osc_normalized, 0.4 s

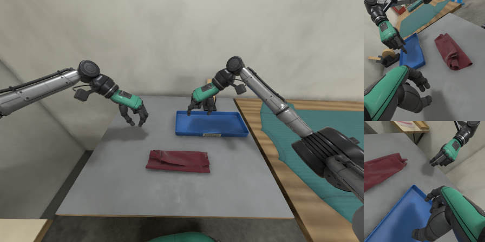R 573 -147 88, 4 0 -100, 2 100 1, 50, tips 15 4 125, 15 93 125, 6 44 75, -10 40 66, -22 39 59. L 544 119 83, -9 0 -100, 1 100 0, 14, tips 15 -32 124, 23 -61 125, 6 -62 125, -10 -40 66, -22 -39 59. Base. Camera 176 -11 431, 71 -11 -69, -12 -99 3

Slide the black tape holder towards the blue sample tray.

[0.179, -0.151, 0.061, -0.016, -0.225, -0.044, 0.28, 0.000, 0.044, 0.000, 0.001, -0.057, -0.002, 0.000, 0.000, 0.000, 0.000, 0.000, 0.000, 0.000, 0.000, 0.000, 0.000, 0.000, 0.000, 0.000, 0.000, 0.000, 0.69, 0.000, 0.000, 0.000, 0.000, 0.000, 0.000, 0.000, 0.000, 0.000, 0.000, 0.000, 0.000, 0.000, 0.000, 0.000, 0.000, 0.000, 0.000]
